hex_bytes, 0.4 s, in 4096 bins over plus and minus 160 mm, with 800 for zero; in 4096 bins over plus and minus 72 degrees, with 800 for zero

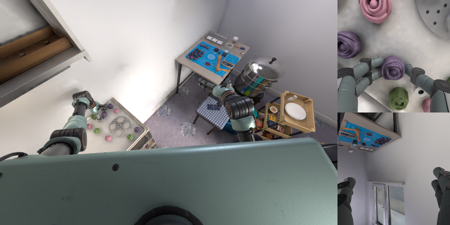R 237 459 403, -7 42 90, -100 0 -7, 126, tips 0 -75 146, 12 74 147, -12 74 147. L -499 785 363, 0 100 0, 7 0 -100, 33, tips 0 25 145, 12 -25 146, -12 -25 146. Base. Camera 1658, 0 90 44, 100 0 0

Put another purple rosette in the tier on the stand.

8007FF8058008008000008008008008008008008008008007F88086D0800800800DB180080080080080E7F7800800800800800800
